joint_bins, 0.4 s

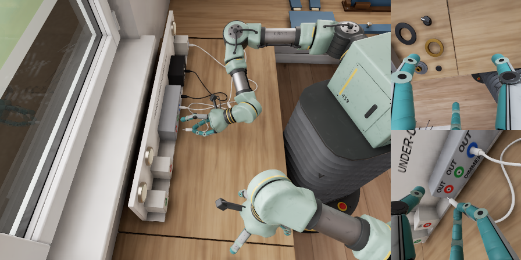R joints 87 32 -116 116 56 -110 -26, 594 -204 781, 80 -28 -54, -51 17 -84, 46, tips 0 -73 147, 6 8 149, -6 8 149. L joints 115 35 -102 77 -112 120 -90, 561 243 991, 0 0 -100, 0 -100 0, 142, tips 0 82 147, 71 -41 147, -71 -41 147. Torso joints 232. Base. Camera 716 338 1690, -11 -50 -86, -96 29 -4

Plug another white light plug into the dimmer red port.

127 124 130 123 134 122 134 76 128 128 128 128 128 128 128 128 128 128 128 128 128 128 128 128 255 128 128 128 128 128 128 128 128 128 128 128 128 128
